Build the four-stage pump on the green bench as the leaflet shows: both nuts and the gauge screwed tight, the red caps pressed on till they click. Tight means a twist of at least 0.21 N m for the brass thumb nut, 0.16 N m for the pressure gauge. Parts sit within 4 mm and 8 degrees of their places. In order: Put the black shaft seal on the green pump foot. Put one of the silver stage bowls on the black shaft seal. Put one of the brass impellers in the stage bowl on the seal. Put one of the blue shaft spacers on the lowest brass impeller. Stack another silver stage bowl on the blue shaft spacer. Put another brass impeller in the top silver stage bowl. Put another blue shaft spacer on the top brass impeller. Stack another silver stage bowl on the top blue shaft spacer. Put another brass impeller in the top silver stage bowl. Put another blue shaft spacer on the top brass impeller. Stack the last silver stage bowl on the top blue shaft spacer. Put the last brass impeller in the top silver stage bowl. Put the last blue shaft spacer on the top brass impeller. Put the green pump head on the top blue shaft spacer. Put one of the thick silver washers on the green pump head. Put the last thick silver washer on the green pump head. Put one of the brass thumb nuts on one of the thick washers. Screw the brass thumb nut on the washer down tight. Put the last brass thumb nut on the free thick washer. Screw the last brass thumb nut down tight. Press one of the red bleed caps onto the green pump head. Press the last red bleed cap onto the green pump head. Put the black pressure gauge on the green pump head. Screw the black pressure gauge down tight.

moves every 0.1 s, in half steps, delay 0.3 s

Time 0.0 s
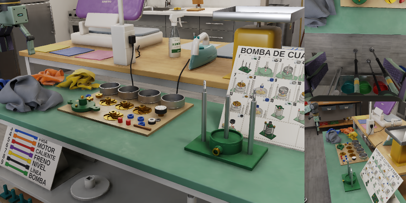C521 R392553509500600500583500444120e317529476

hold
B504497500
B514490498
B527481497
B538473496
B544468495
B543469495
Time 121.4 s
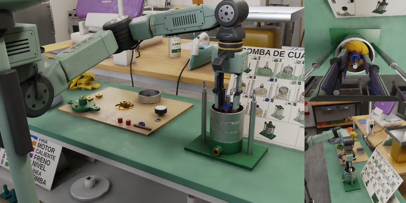C521 R553584463500600500580500441035e477541508

R496400511500500500540
R480424541500502500540
R461462571500504500540
R450488595500504500540
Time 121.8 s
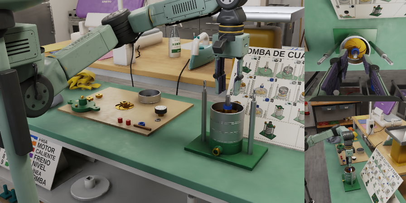C521 R553571464501600500581500441035e477536505

R448502599498504501540
R450510597500504503540
R450516597501504502540
R450522595501504502536e424496535
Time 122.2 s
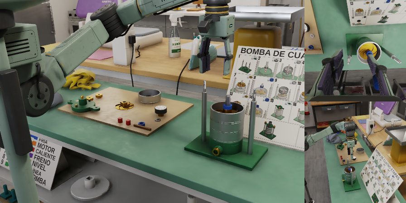C521 R546563477501600500579499439057e468532511

R450528592500504500500e423496530
R449534593500504500500e429512531
R449540596500506500500
R452540593
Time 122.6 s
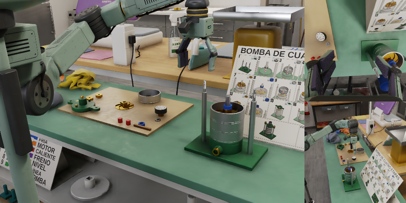C521 R534567500500600500577500436097e453534520

R452540590501504502500e435504514
R450542589501504502500e440500510
R450540589501504502500e445512511
R452538593500504500500
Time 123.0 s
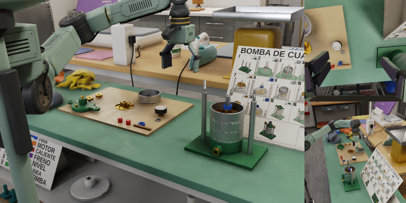C521 R524574517501600500575499434111e438538526

R452536593500504500500
R452540590500504500500
R452548590503504500500
R453548592503504500500
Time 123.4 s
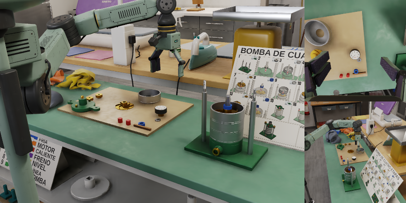C521 R513584539500600499572499431111e426541528

R455544591500504500500
R459542581500504500500
R464544569
R479546540
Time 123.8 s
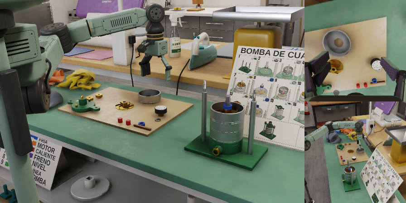C521 R502593559500600500570500429111e418547530

R492544515503500500500
R500526500
R502510499
hold
